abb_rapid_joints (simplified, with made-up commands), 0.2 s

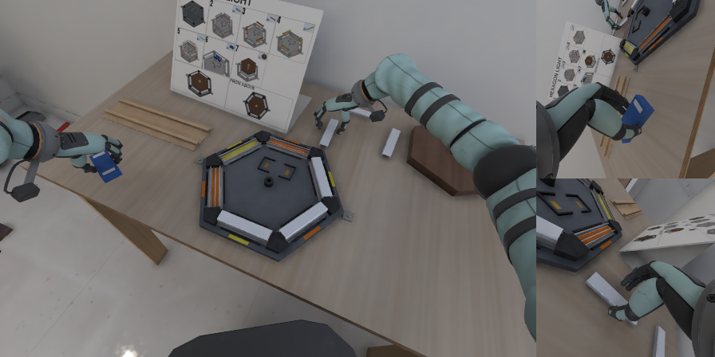R joints 62 49 -43 59 115 -74 -27, 634 -261 24, 0 0 -100, 54 84 0, 41, tips 13 13 104, 18 66 105, 3 67 105. L joints 36 63 -18 111 92 -79 -1, 518 274 89, 25 16 -96, -54 84 0, 31, tips 12 -17 105, 18 -61 105, 3 -61 105. Torso joints 232. Base. Head -8 46. Camera 144 -11 497, 58 -10 -81, -14 -99 2
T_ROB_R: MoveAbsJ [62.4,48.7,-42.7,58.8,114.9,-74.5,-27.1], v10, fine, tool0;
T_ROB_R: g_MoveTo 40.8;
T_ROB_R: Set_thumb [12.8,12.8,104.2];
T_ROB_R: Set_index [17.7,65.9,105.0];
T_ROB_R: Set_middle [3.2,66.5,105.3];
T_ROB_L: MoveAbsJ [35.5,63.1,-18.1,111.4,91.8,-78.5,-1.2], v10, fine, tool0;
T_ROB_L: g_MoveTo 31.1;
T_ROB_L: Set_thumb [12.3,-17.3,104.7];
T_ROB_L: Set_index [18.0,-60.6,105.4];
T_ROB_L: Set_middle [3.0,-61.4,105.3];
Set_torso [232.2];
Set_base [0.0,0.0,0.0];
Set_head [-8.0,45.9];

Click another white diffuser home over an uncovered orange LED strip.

T_ROB_R: MoveAbsJ [62.2,48.5,-42.5,58.2,114.9,-74.3,-27.8], v20, fine, tool0;
T_ROB_R: g_MoveTo 34.7;
T_ROB_R: Set_thumb [12.8,14.8,104.2];
T_ROB_R: Set_index [17.7,64.9,105.0];
T_ROB_R: Set_middle [3.2,65.5,105.3];
T_ROB_L: g_MoveTo 16.3;
T_ROB_L: Set_thumb [13.6,-31.4,101.7];
T_ROB_L: Set_index [17.7,-51.0,103.5];
T_ROB_L: Set_middle [3.2,-56.8,104.1];
